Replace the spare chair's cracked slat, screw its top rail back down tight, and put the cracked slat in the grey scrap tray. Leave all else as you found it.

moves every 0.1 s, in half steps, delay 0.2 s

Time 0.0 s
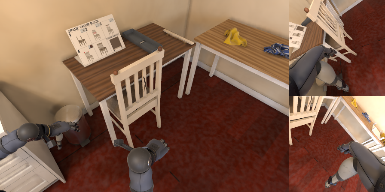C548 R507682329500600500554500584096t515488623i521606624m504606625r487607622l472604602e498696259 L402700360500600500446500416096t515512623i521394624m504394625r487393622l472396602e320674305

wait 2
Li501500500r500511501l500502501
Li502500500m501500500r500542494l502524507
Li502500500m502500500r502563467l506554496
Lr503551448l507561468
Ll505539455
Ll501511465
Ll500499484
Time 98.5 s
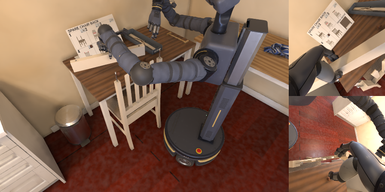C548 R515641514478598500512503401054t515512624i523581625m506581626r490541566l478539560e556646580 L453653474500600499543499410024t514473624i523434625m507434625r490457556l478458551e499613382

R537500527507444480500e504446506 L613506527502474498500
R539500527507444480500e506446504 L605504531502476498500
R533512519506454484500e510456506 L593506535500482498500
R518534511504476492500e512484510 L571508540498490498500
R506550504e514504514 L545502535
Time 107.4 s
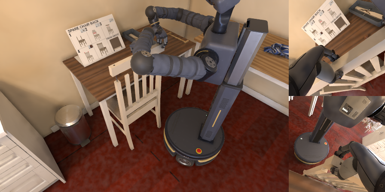C548 R528668522498600502563502422024t515525624i524564625m506565625r490543556l478542551e564643588 L490667490499600501563501422024t515474624i524434625m507435625r490457556l478458551e498607390

R500508500 L500514500
R500498500 L500496500
hold
hold
hold
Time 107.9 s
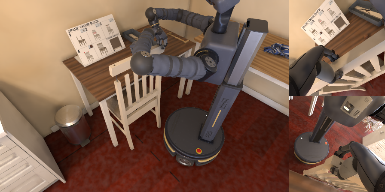C548 R528670522498600502563502422024t515526624i524564625m507565625r490543556l478542551e565645588 L490667490499600501563501422024t515474624i524434625m507435625r490457556l478458551e497608390

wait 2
R500496502 L500502502
R500494502 L502506502
R498496498 L502508498
R498498496 L502508494
R496498498 L500508494
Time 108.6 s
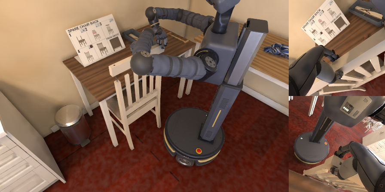C548 R528669522498600502563502422024t515526624i524564625m507565625r490543556l478542551e564644588 L490667490498600501563502422024t515473624i524434625m507435625r490457556l478458551e497608390

R494496500 L498508498
R498496500 L502508498
R504496500 L506508498
R502498500 L504510498
R498498500 L502510500
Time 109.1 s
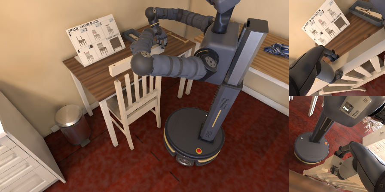C548 R528669522498600502563502422024t515526624i524564625m507565625r490543556l478542551e565644588 L490667490498600501563502422024t515473624i524434625m507435625r490457556l478458551e497608390

R496496498
hold
hold
L502510498
R498500498 L502514498
R498506498 L502518498
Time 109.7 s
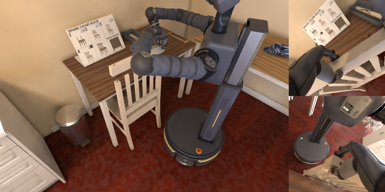C548 R528669522499600502563502422024t516526624i524564625m507565625r490543556l478542551e564645588 L490667490498600501563502422024t515473624i524434625m507435625r490457556l478458551e497608390

R498508500 L502522498t502466486
R498508500 L502524498
R496512500 L502528498
R496498500 L498498500
Lt504466486i497518494m499516493
